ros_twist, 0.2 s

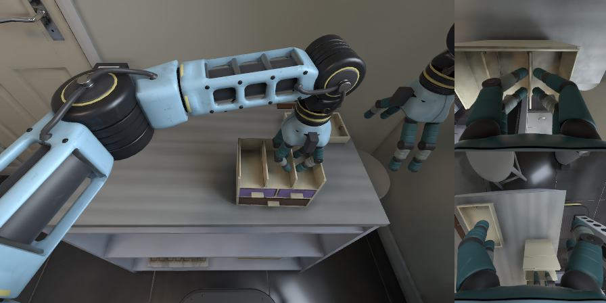R 427 -345 178, 0 0 -100, -100 5 0, 112, tips 19 -71 129, 19 71 129, -19 71 129, -19 -71 129. L 400 -146 135, -1 0 -100, -4 -100 0, 7, tips 18 12 131, 19 -11 131, -19 -12 131, -19 12 131. Base. Head 0 53. Camera 128 -3 526, 60 0 -80, 0 -100 0

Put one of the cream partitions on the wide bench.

right_twist: {linear: {x: 0.000, y: 0.000, z: 0.000}, angular: {x: 0.00, y: 0.00, z: 0.00}}
right_gripper: {position: 0.112}
right_thumb: {thumb_x: 0.000, thumb_y: 0.000, thumb_z: 0.000}
right_index: {index_x: 0.000, index_y: 0.000, index_z: 0.000}
right_middle: {middle_x: 0.000, middle_y: 0.000, middle_z: 0.000}
right_ring: {ring_x: 0.000, ring_y: 0.000, ring_z: 0.000}
left_twist: {linear: {x: 0.000, y: 0.000, z: 0.000}, angular: {x: 0.00, y: 0.00, z: 0.00}}
left_gripper: {position: 0.000}
left_thumb: {thumb_x: 0.000, thumb_y: -0.012, thumb_z: 0.000}
left_index: {index_x: 0.000, index_y: 0.013, index_z: 0.000}
left_middle: {middle_x: 0.000, middle_y: 0.006, middle_z: 0.000}
left_ring: {ring_x: 0.000, ring_y: -0.013, ring_z: 0.000}
cmd_vel: {linear: {x: 0.000, y: 0.000}, angular: {z: 0.00}}
head: {pan: 0.00, tilt: 0.00}
